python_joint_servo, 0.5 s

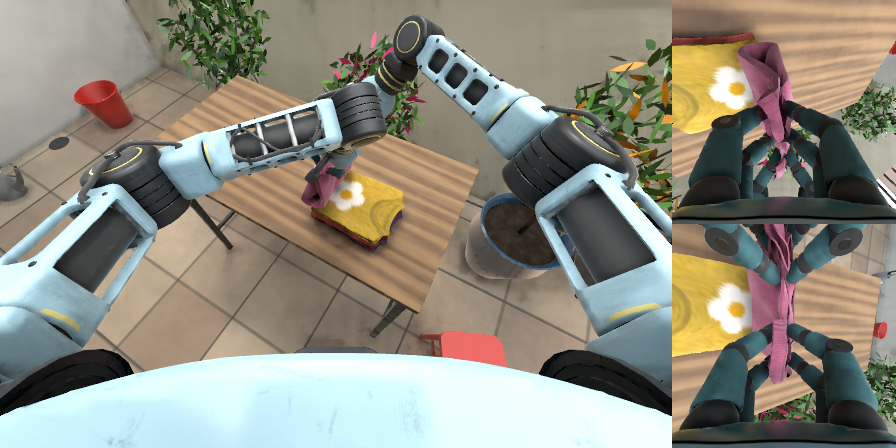R joints 77 13 -70 47 98 -79 -36, 609 -27 226, -3 53 -85, 44 77 46, 2, tips 20 -8 133, 19 10 131, -19 9 131, -19 -10 133. L joints 70 10 -77 92 39 -105 -54, 529 21 225, 47 23 -85, 45 77 46, 2, tips 18 4 131, 19 -14 133, -19 -11 133, -19 7 132. Torso joints 752. Base. Head 0 60. Camera 122 0 654, 49 0 -87, 0 -100 0
right.servo_j([1.345, 0.235, -1.226, 0.816, 1.710, -1.377, -0.628])
right.gripper.move(0.002)
right.move_thumb(0.020, -0.008, 0.133)
right.move_index(0.019, 0.010, 0.131)
right.move_middle(-0.019, 0.009, 0.131)
right.move_ring(-0.019, -0.010, 0.133)
left.servo_j([1.227, 0.182, -1.342, 1.605, 0.672, -1.837, -0.936])
left.gripper.move(0.002)
left.move_thumb(0.018, 0.004, 0.131)
left.move_index(0.019, -0.014, 0.133)
left.move_middle(-0.019, -0.011, 0.133)
left.move_ring(-0.019, 0.007, 0.132)
torso.move(0.752)
base.move(0.000, 0.000, 0.000)
head.move(0.001, 1.051)

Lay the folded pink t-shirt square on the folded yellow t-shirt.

right.servo_j([1.295, 0.388, -1.266, 1.003, 1.730, -1.349, -0.600])
right.gripper.move(0.000)
right.move_thumb(0.019, 0.020, 0.117)
right.move_index(0.019, -0.025, 0.109)
right.move_middle(-0.019, -0.024, 0.109)
right.move_ring(-0.019, 0.027, 0.108)
left.servo_j([1.185, 0.090, -1.378, 1.554, 0.643, -1.829, -0.871])
left.gripper.move(0.000)
left.move_thumb(0.019, -0.019, 0.117)
left.move_index(0.019, 0.022, 0.110)
left.move_middle(-0.019, 0.026, 0.108)
left.move_ring(-0.019, -0.026, 0.108)
head.move(0.000, 1.050)
